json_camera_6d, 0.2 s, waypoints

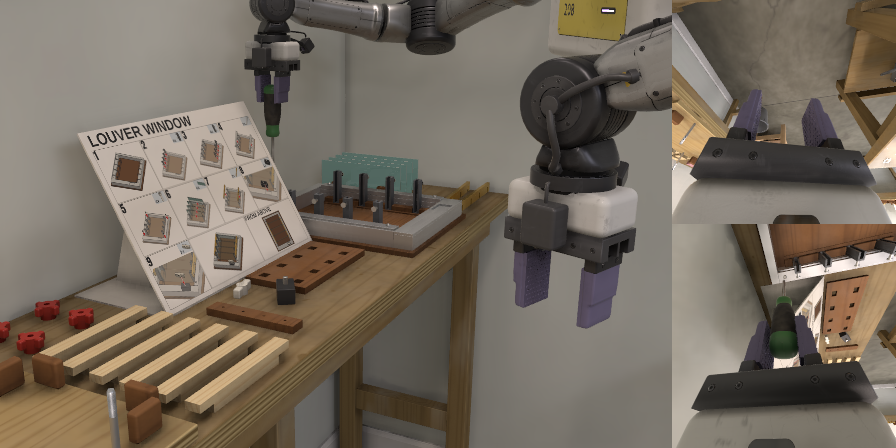R -124 -249 1492, -2 96 26, 89 14 -44, 29. L 199 66 672, 0 96 27, 66 21 -73, 52. Base. Camera 453, 0 -96 -28
{"right": {"position": [-0.124, -0.249, 1.492], "rotation": [0.464, -0.227, 0.856, 0.886, 0.137, -0.444], "gripper": 0.029}, "left": {"position": [0.199, 0.066, 0.672], "rotation": [0.755, -0.181, 0.630, 0.656, 0.207, -0.726], "gripper": 0.052}, "base": [0.000, 0.000, 0.000]}

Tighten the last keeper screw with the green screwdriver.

{"right": {"position": [-0.127, -0.245, 1.487], "rotation": [0.466, -0.226, 0.855, 0.884, 0.137, -0.446], "gripper": 0.019}, "left": {"position": [0.199, 0.066, 0.672], "rotation": [0.755, -0.181, 0.630, 0.656, 0.207, -0.726], "gripper": 0.052}, "base": [0.000, 0.000, 0.000]}
